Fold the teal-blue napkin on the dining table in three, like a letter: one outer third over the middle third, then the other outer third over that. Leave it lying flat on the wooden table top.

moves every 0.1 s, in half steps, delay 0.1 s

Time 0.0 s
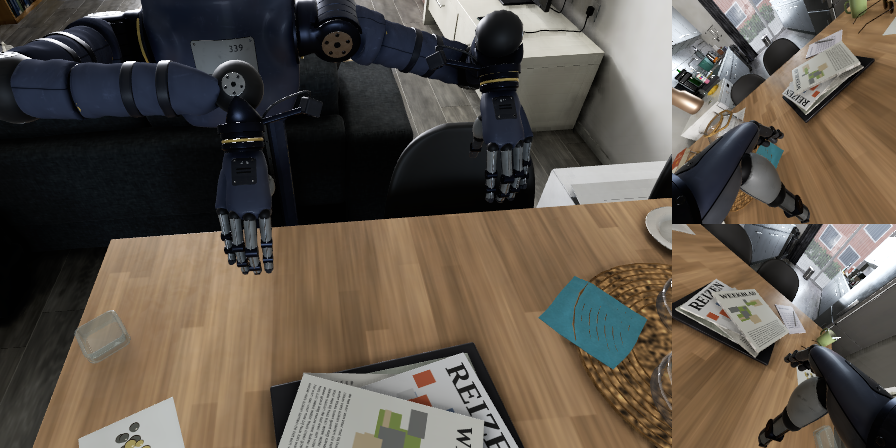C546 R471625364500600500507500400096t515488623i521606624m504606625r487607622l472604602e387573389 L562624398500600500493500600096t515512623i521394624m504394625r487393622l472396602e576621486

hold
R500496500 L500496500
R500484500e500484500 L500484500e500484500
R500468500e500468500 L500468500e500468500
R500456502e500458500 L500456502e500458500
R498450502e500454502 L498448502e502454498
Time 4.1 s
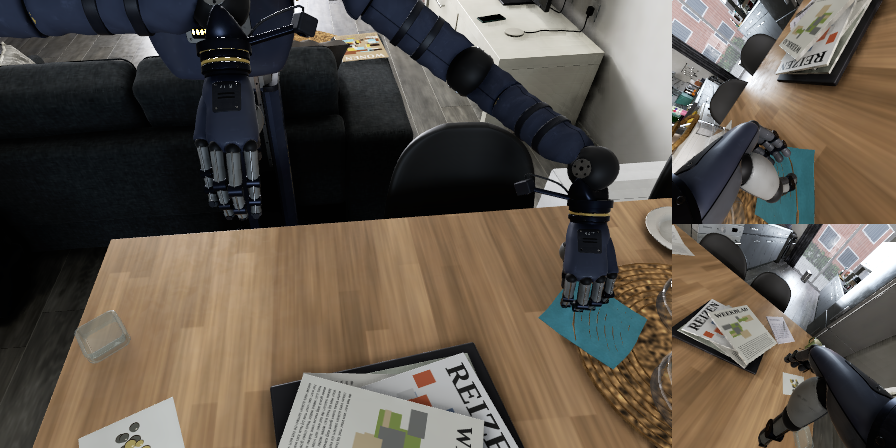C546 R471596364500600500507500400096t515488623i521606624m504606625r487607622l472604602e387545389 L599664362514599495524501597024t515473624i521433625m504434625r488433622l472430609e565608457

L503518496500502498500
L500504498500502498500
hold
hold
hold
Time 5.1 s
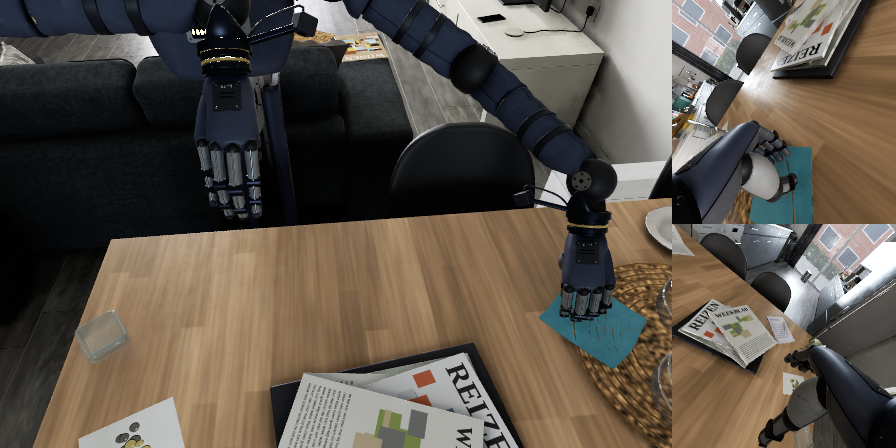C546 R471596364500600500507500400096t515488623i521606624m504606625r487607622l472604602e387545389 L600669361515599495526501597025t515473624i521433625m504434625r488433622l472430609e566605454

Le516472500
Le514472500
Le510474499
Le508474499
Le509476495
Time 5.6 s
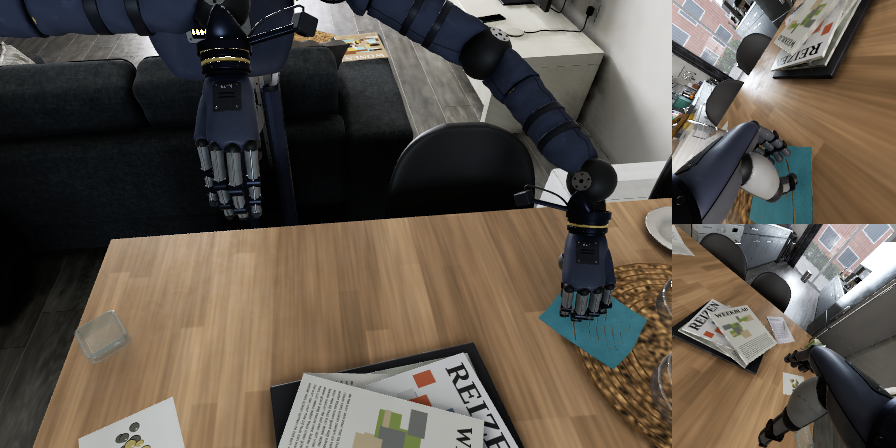C546 R471596364500600500507500400096t515488623i521606624m504606625r487607622l472604602e387545389 L600670361515599495526501597025t515473624i521433625m504434625r488433622l472430609e570597454

Le506476497
Le507476495
Le505476495
hold
hold
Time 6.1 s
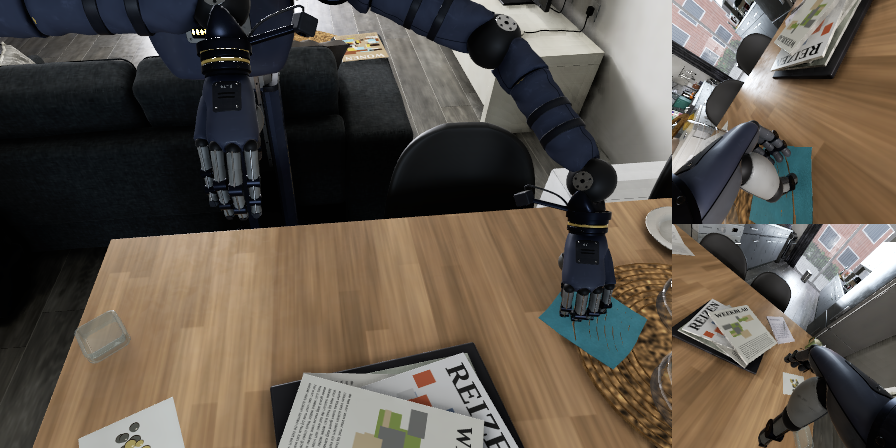C546 R471596364500600500507500400096t515488623i521606624m504606625r487607622l472604602e387545389 L600670361515599495526501597025t515473624i521433625m504434625r488433622l472430609e572591452

hold
hold
R500500502
R503504505505500497500
R509512511509502491500
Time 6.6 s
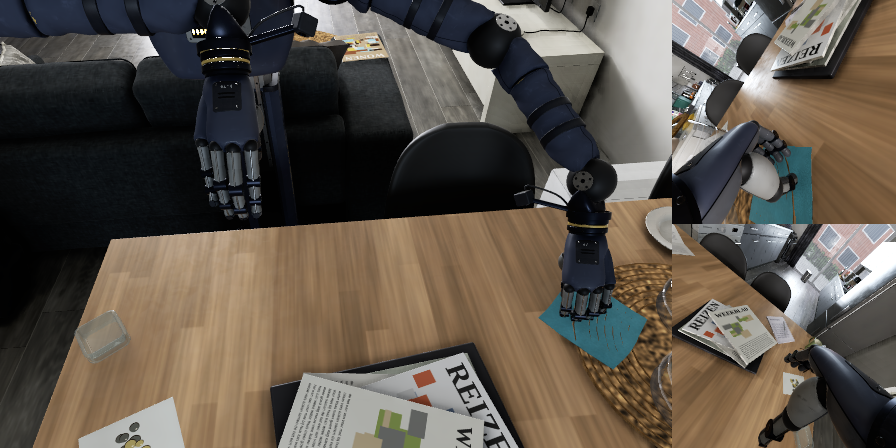C546 R471596364500600500507500400096t515488623i521606624m504606625r487607622l472604602e387545389 L600670361515599495526501597025t515473624i521433625m504434625r488433622l472430609e572590452

R511522520514504484500
R516528528521506479500
R521530535528508474500
R526532544535510468500e480540495
R529532550539514465500e482550496
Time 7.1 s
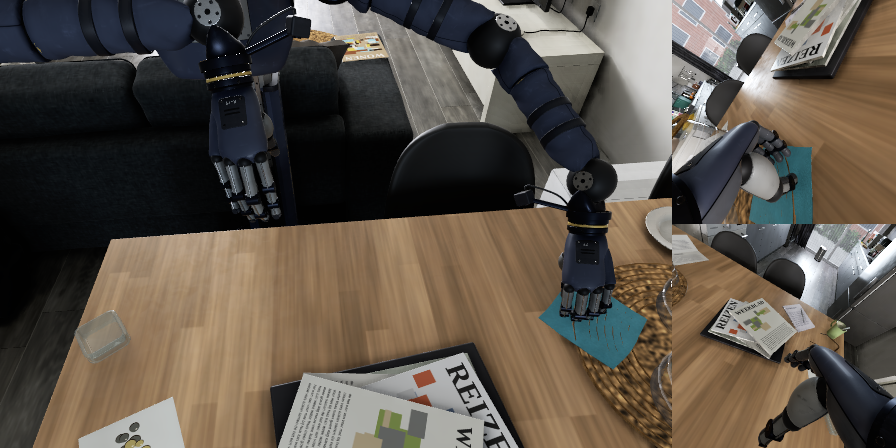C546 R477603372520596520504519402096t515488623i521606624m504606625r487607622l472604602e385553387 L600670361515599495526501597025t515473624i521433625m504434625r488433622l472430609e572590452

R531528557546518462500e478560497
R530522561554520459500
R529514565560524458500
R528504562567530457500
R526492558573534458500
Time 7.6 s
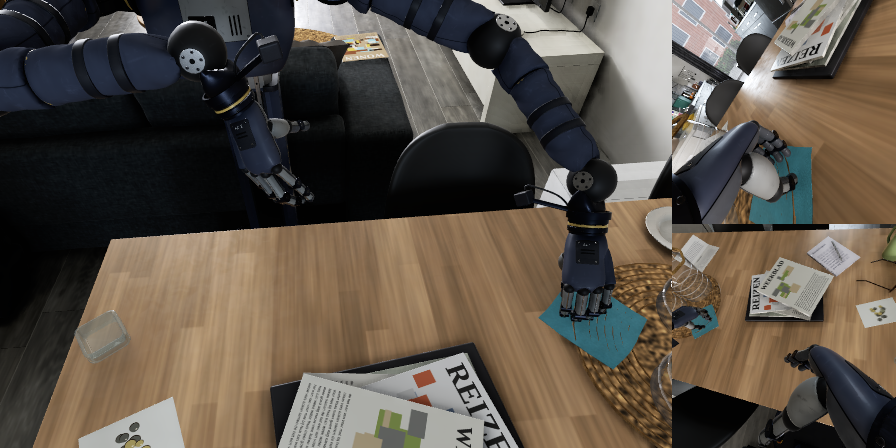C546 R487608390559561552501564423096t515488623i521606624m504606625r487607622l472604602e378570387 L600670361515599495526501597025t515473624i521433625m504434625r488433622l472430609e572591452

R519482549580538459500e462586523
R513476538586540459500e459586531
R503470525592542460500
R490466511596544463500
R481468493602544466500
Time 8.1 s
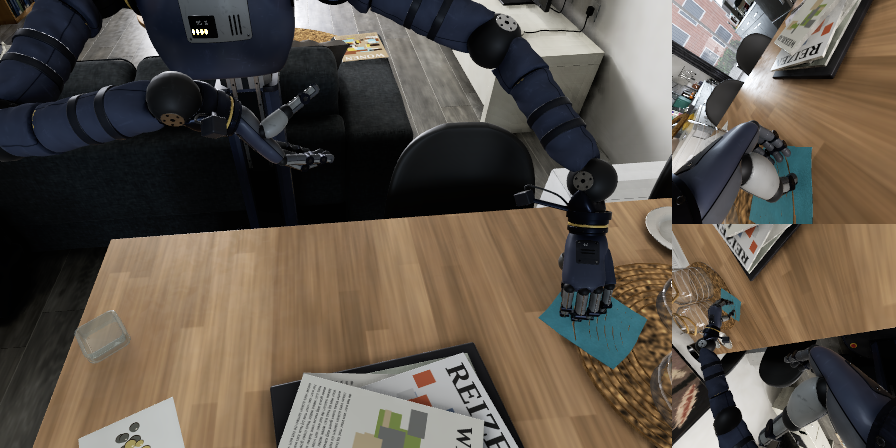C546 R492599400590488542517598492096t515488623i521606624m504606625r487607622l472604602e368594395 L600670361515599495526501597025t515473624i521433625m504434625r488433622l472430609e572590452

R469476479605542468500
R458486466607540468500
R445496456609540469500e454574583
R436512451611540471500e455566589
R426526449609536471500e455556591
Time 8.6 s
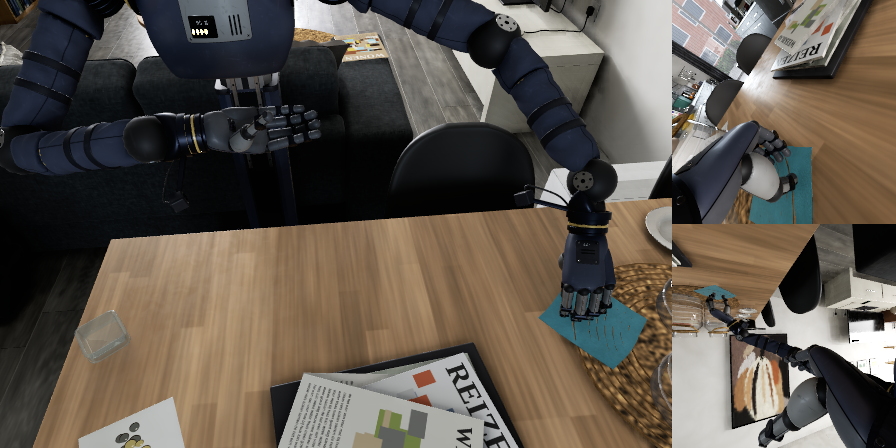C546 R480593389583454468554554564096t515488623i521606624m504606625r487607622l472604602e355616413 L600670361515599495526501597025t515473624i521433625m504434625r488433622l472430609e572590452

R420540453607536470500e457548593
R415554456605536470500e459538595
R412564464601534468500e461528595
R411572474595534469500
R411578486591534470500
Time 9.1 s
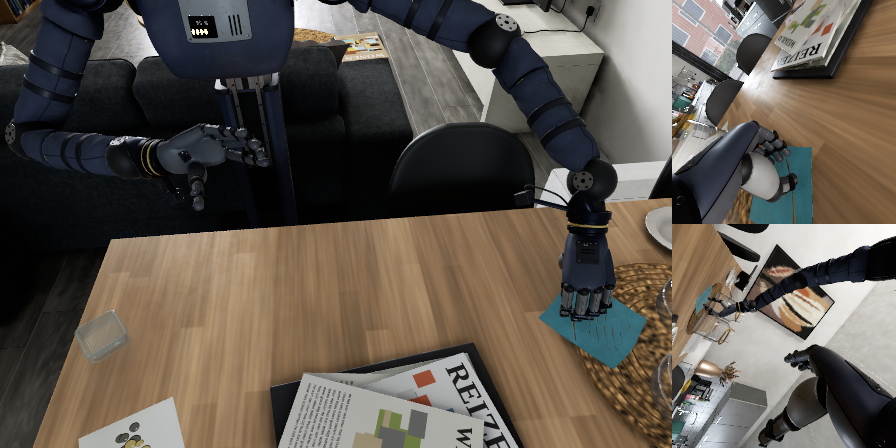C546 R456609375554499416579467552096t515488623i521606624m504606625r487607622l472604602e343627438 L600669361515599495526501597025t515473624i521433625m504434625r488433622l472430609e572590452

R414580496585534469500
R419580505579534471500
R421578513572532474500e470488571
R427572520568532475500
R432566523562530478500
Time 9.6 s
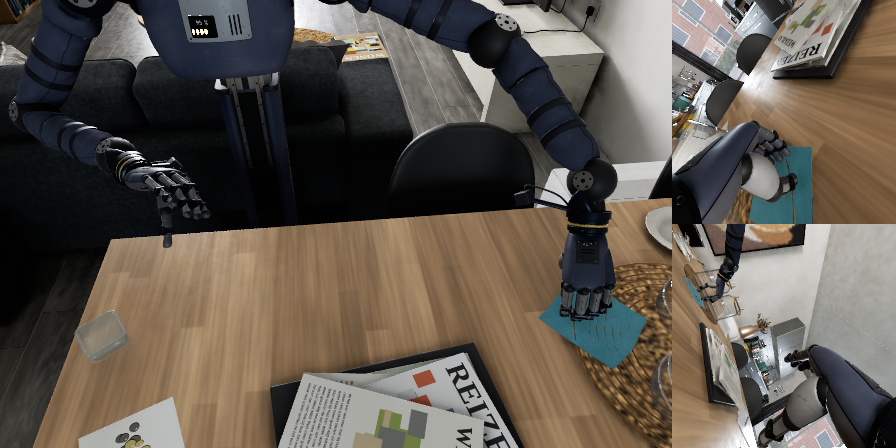C546 R432633376535553423569430484096t515488623i521606624m504606625r487607622l472604602e333626460 L600669361515599495526501597025t515473624i521433625m504434625r488433622l472430609e572590452

R440562528553528481500
R448554529547528482500e482484544
R453546530540526485500
R460538527534522489500
R468530526530518490500
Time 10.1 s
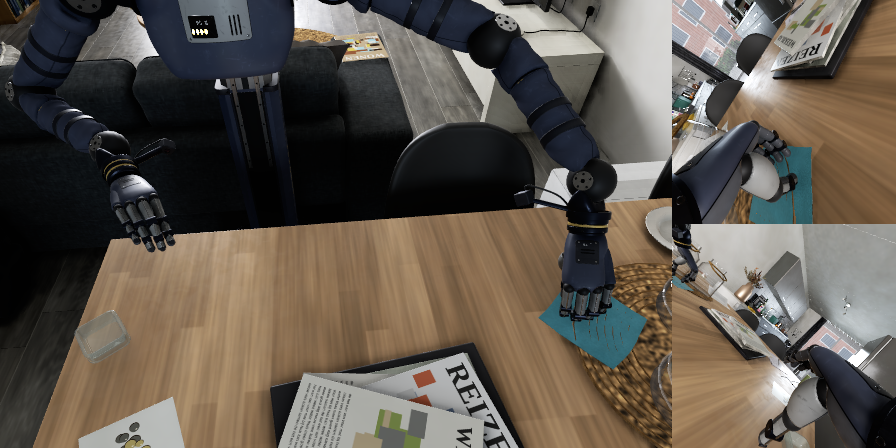C546 R416649385530579446546438436096t515488623i521606624m504606625r487607622l472604602e327621474 L600670361515599495526501597025t515473624i521433625m504434625r488433622l472430609e572591452

R475524521523514493500
R480518515517510496500e489486507
R488510511510506497500e492490503
R495506505e498496502
hold
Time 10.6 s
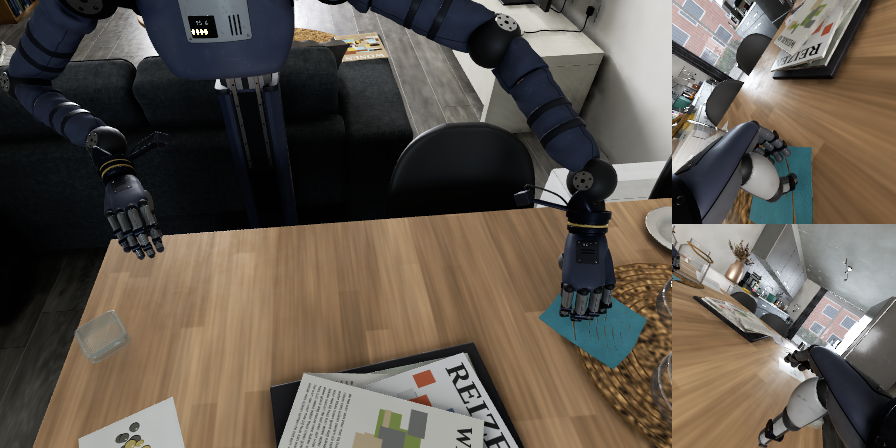C546 R411654390529585457536448422096t515488623i521606624m504606625r487607622l472604602e324618478 L600669361515599495526501597025t515473624i521433625m504434625r488433622l472430609e572590452

hold
hold
L500502500500498500500
L498506498
L498510498500498500500
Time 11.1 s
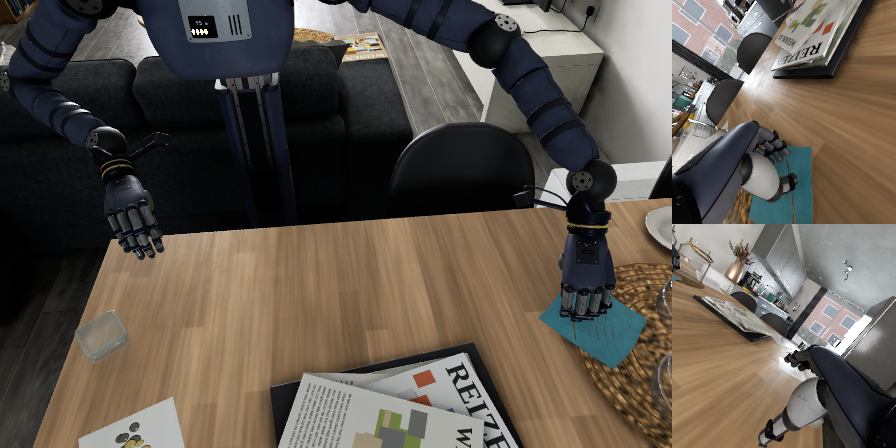C546 R411655390529585457536448422096t515488623i521606624m504606625r487607622l472604602e324618478 L600670361515599495525501597025t515473624i521433625m504434625r488433622l472430609e572591452

L498510498500496500500
L498510498500496500500
L498510498
L498510498500496500500
L498510498
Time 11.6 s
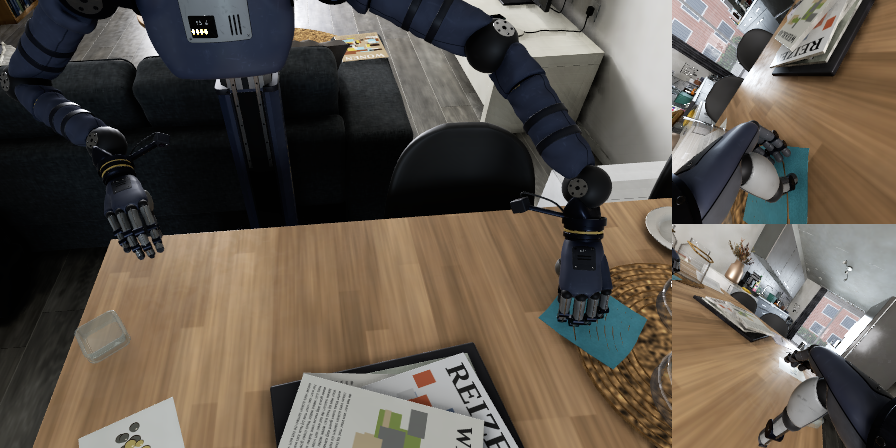C546 R411655390529585457536448422096t515488623i521606624m504606625r487607622l472604602e324618478 L599672360515599495523501597025t515473624i521433625m504434625r488433622l472430609e571592451

L498512498500498500500
L500510498
L500510500
L500508500
L500508500
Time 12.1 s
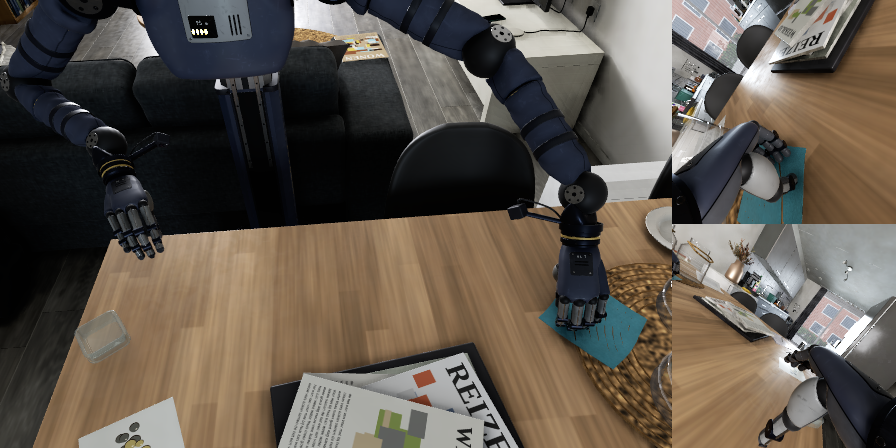C546 R411655389529585457536448422096t515488623i521606624m504606625r487607622l472604602e324618478 L599675360515599496521501598025t515473624i521433625m504434625r488433622l472430609e570594449

L500510500
L500500500500500500500
hold
hold
hold
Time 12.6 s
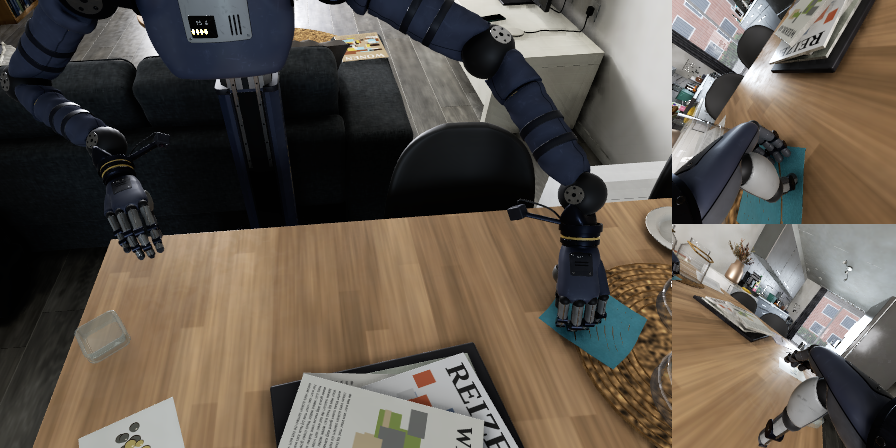C546 R411655389529585457536448422096t515488623i521606624m504606625r487607622l472604602e324618478 L599676359515599495521502598024t515473624i521434625m504434625r488433622l472430609e570594449

hold
hold
L500502500
L500504500
L500506502
L495506503
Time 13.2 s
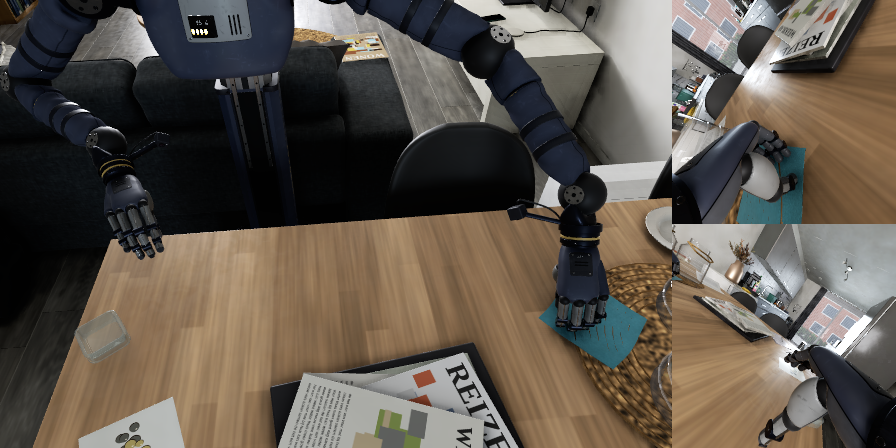C546 R411654390529585457536448423096t515488623i521606624m504606625r487607622l472604602e324618478 L599676359515599495521502598024t515473624i521434625m504434625r488433622l472430609e570594449

L493506507
L486506510
L482506514
L475506519503500505500i501500500
L470506524503500506500t500501500
